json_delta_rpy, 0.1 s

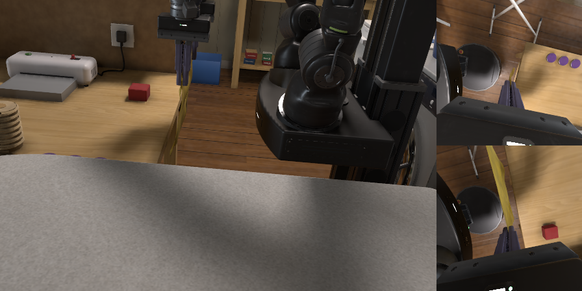R 375 -35 192, 0 0 -100, 100 0 0, 2. L 374 175 192, 0 0 -100, 100 0 0, 2. Camera 274 1064 509, 0 -88 -48, -100 -5 7

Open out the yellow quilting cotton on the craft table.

{"right": {"position": {"x": 10.4, "y": -0.2, "z": -12.1}, "grip": 0.00}, "left": {"position": {"x": 10.4, "y": -0.2, "z": -12.1}, "rotation": {"roll": 0.2, "pitch": 0.4, "yaw": 0.0}, "grip": 0.06}}
